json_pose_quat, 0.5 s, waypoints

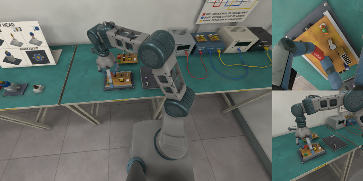R 444 369 100, -1 0 -100, 29 -96 0, 22, tips 0 -20 158, 107 0 151, 0 20 158, -114 0 147. Camera 7 168 639, 50 4 -86, 7 -100 0
{"arm": {"position": [0.444, 0.369, 0.100], "rotation": [0.001, -0.989, -0.145, 0.004], "gripper": 0.022, "thumb": [0.000, -0.020, 0.158], "index": [0.107, 0.000, 0.151], "middle": [0.000, 0.020, 0.158], "ring": [-0.114, 0.000, 0.147]}}

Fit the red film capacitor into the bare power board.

{"arm": {"position": [0.438, 0.389, 0.081], "rotation": [0.004, -0.997, -0.080, 0.002], "gripper": 0.007, "thumb": [0.000, -0.016, 0.156], "middle": [0.000, 0.013, 0.154]}}
